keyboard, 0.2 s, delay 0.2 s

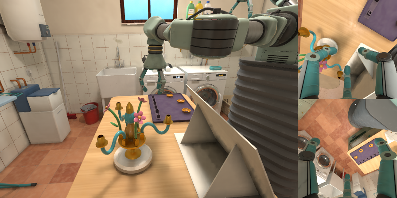R 587 -119 1034, 0 100 0, -88 0 -48, 142, tips 0 -82 147, 71 41 147, -71 41 147. L 21 201 612, -2 100 -2, 49 3 87, 62, tips 0 40 147, 34 -19 146, -34 -20 147. Base. Camera 452, -1 38 93, 100 2 0

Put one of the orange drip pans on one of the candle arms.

L> d28 f21 w34 e1 j1 z9 thumb 0 2 0 index 1 -1 0 middle -1 -2 0
